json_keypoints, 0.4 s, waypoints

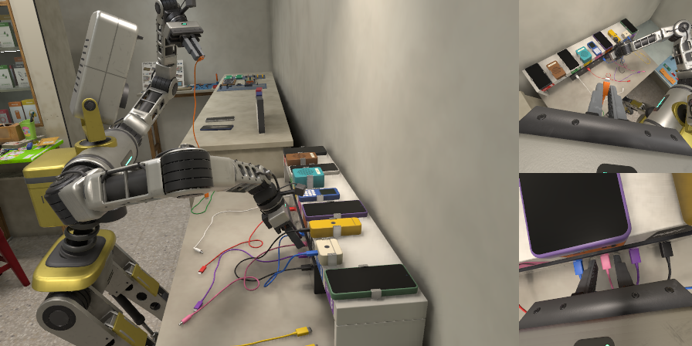R 547 -124 65, 48 -3 -87, -5 -100 0, 30. L 317 242 528, 43 -56 -71, -79 -61 0, 11. Base. Camera 393 -988 610, 7 93 -37, 99 -10 -6
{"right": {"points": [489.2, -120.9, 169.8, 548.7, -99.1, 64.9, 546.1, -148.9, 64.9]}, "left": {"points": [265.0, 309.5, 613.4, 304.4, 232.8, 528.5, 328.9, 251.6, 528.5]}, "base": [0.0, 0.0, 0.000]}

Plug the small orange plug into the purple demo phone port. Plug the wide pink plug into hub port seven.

{"right": {"points": [477.3, -120.4, 196.7, 536.9, -98.6, 91.8, 534.3, -148.4, 91.9]}, "left": {"points": [268.7, 299.3, 612.5, 312.5, 225.9, 527.6, 328.3, 238.1, 527.5]}}
